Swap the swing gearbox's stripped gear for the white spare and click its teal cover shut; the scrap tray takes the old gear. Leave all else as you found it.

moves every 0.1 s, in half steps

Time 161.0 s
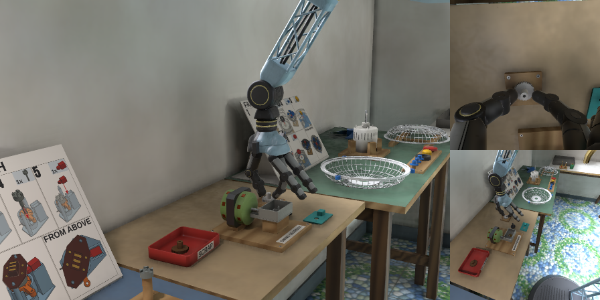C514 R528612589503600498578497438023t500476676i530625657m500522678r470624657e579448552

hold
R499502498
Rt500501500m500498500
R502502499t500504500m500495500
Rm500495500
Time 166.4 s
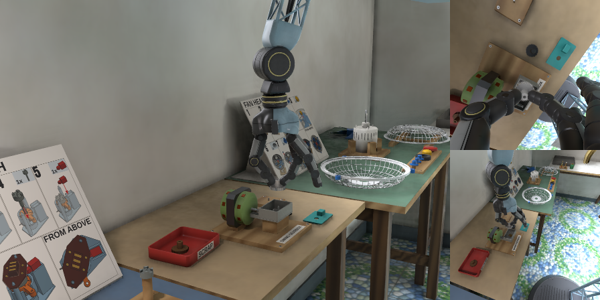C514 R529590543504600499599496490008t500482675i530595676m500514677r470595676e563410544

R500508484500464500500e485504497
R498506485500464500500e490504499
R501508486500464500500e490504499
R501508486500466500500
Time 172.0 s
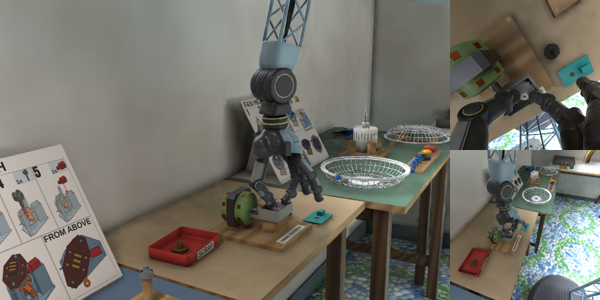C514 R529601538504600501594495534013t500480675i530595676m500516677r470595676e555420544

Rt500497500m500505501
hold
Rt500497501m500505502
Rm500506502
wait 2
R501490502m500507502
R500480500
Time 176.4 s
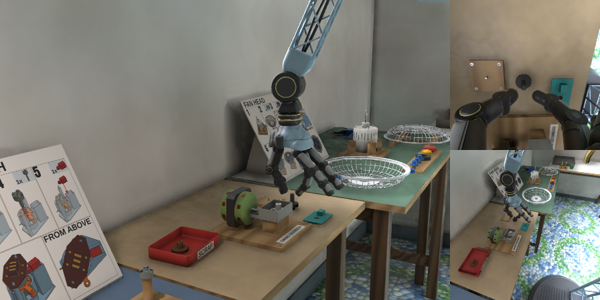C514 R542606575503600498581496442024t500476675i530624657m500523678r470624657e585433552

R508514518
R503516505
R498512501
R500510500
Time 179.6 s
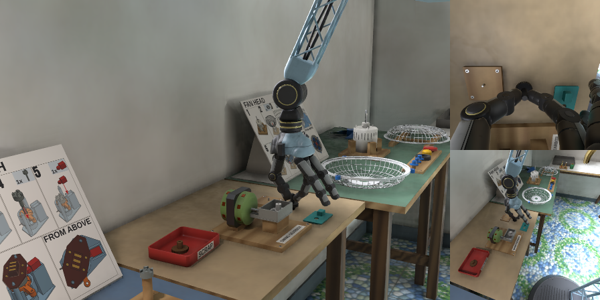C514 R543611576503600498581497442006t500483675i530611668m500513678r470611668e586438552

Ri500492505r500492505
Ri500492505r500492505
hold
hold
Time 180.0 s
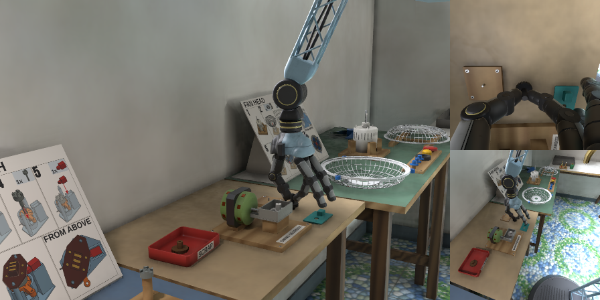C514 R543611576503600498581497442006t500483675i530600674m500513678r470600674e586438552

R500492500
R500484500
R502480499
R501480497
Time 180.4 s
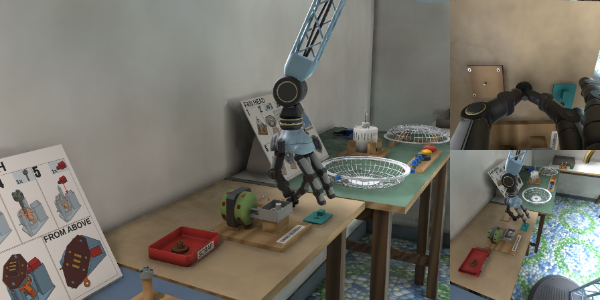C514 R543608576503600498581497442006t500483675i530599675m500513678r470599675e586435552

R498472492
R494462485
R493456481e501458495
R491456477
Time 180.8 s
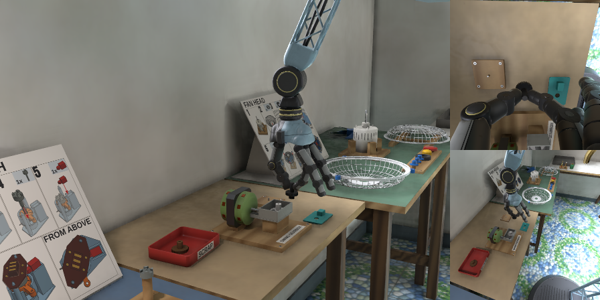C514 R542601573503600498581497442006t500483675i530599675m500513678r470599675e585428551

R485456458499498498500
R474454436
R471454422496498498500
R474456420496496498500
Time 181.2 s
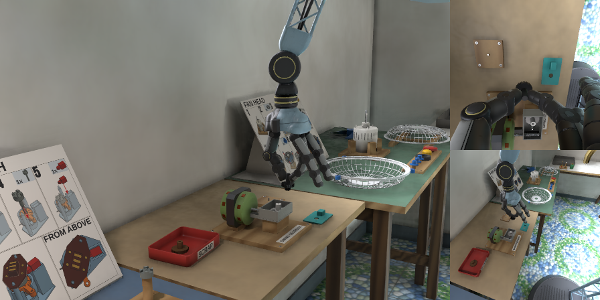C514 R538593563503600498582496443006t500483675i530599675m500513678r470599675e578415548

R473470418
R467484415499496498500e427468478
R463494413499496498500e421480476
R463496417499496498500e417482472
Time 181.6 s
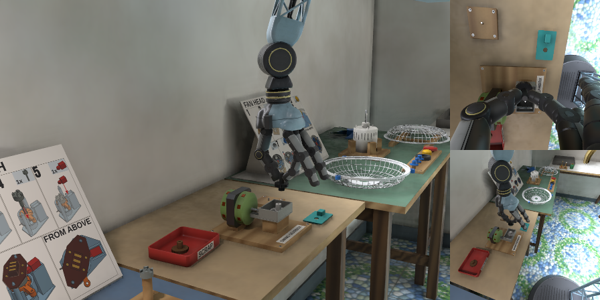C514 R531587544504600498584495445006t500483675i530599675m500513678r470599675e562407543

R471502431e425492474
R480508449e442500480
R488512472497500499500e463508489
R496514489e482512497
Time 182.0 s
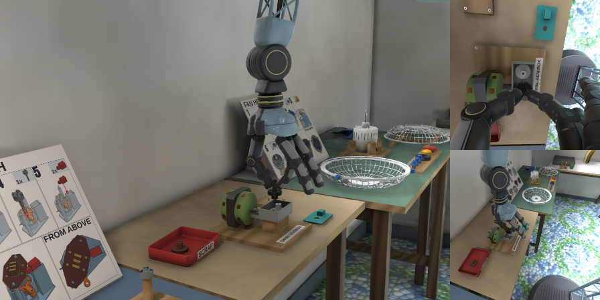C514 R526588533505600497584494446006t500483675i530599675m500513678r470599675e548406538

R499514498e491512501
R499514498e495512503
Re497508502
Re500502500
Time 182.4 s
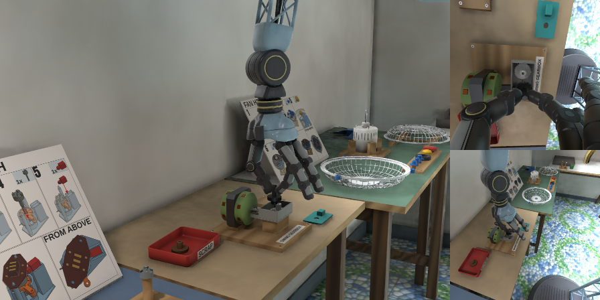C514 R526591532505600496584494446006t500483675i530599675m500513678r470599675e547409539

hold
hold
R500504500502494499500e492502498
R500508500502488499500
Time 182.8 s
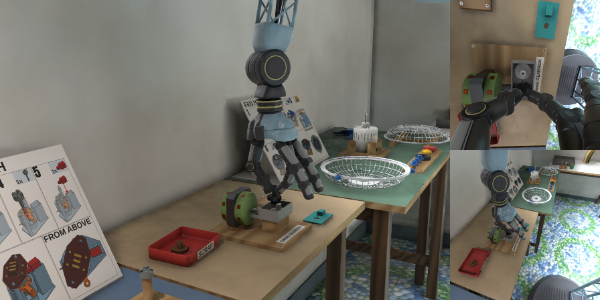C514 R526591532505600497585494448006t500483675i530599675m500513678r470599675e546409538

R497510499502486499500
R498508501502486499500
R500508500
R500508500
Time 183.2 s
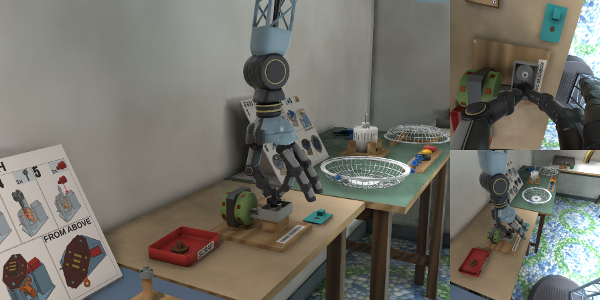C514 R526593532506600498589494455006t500483675i530599675m500513678r470599675e544410538

R500508500
R499508498
hold
hold
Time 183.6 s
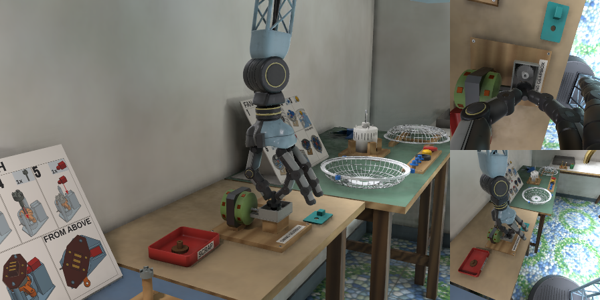C514 R526595532506600498589494455006t500483675i530599675m500513678r470599675e543412538

hold
R500500500
hold
R499502503
hold
R501504502
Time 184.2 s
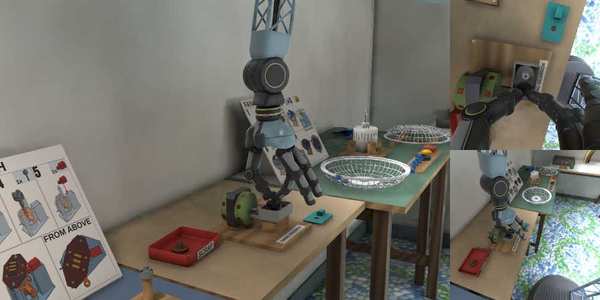C514 R526595532506600498589494455006t500483675i530599675m500513678r470599675e543412538

R500504500
R500504500
hold
R500502500
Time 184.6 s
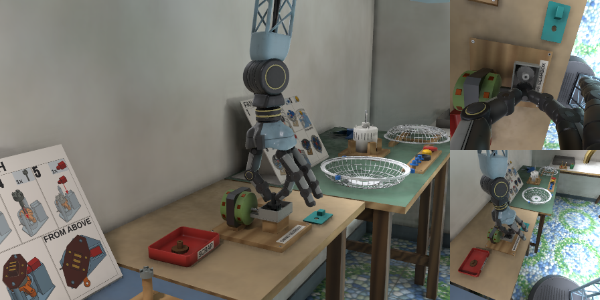C514 R526596532506600498589494455006t500483675i530599675m500513678r470599675e543413538

R500502500
R500504500
R500504500
R500504500
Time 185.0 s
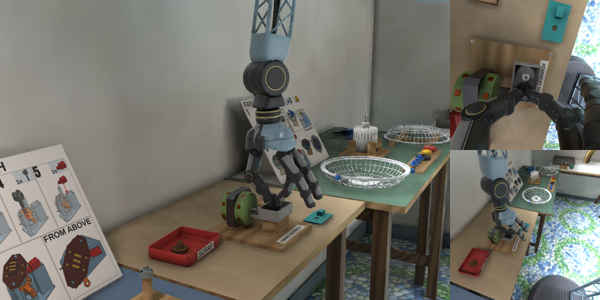C514 R526596532506600498589494455006t500483675i530599675m500513678r470599675e542414538

hold
R500502500
R500502500
R500504500
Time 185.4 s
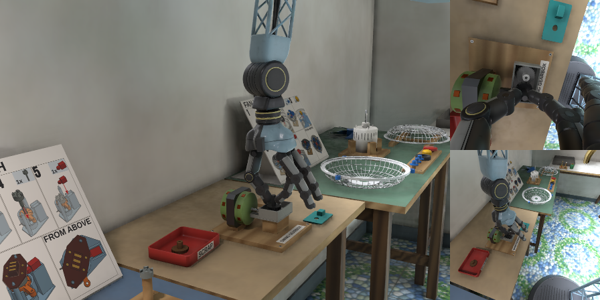C514 R526597533506600498589494455006t500483675i530599675m500513678r470599675e542414538

R500504500
R502504499
R502504499
hold
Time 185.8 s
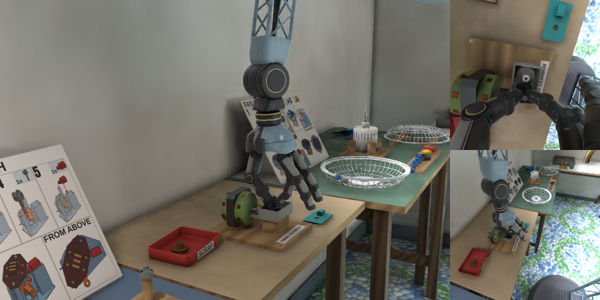C514 R526598532506600498589494455006t500483675i530599675m500513678r470599675e542415538

R500502500
R500504500
R500504500
R500502500
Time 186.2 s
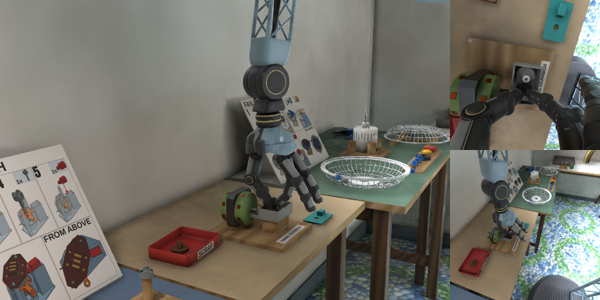C514 R526599532506600498589494455006t500483675i530599675m500513678r470599675e542416538

hold
R500500500
hold
hold
hold
R500502500
hold
R500500500
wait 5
Rt500510496m500486494r500499500
Rt500504498m500494497
Rt500499500m500500501r500501500
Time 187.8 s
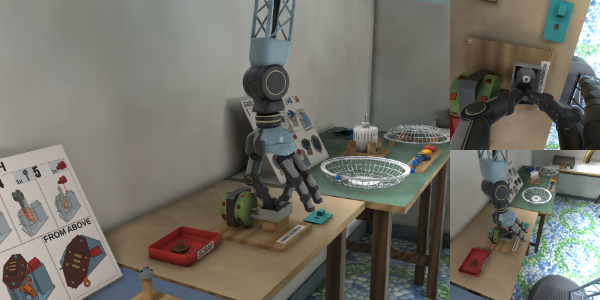C514 R526599533506600498589494455007t500483675i530599675m500513678r470598675e541416538

Rm500501500r500501500
Rt500499500
Rt500499500m500500499
Rt500498500m500501500
Rt500496500m500504500
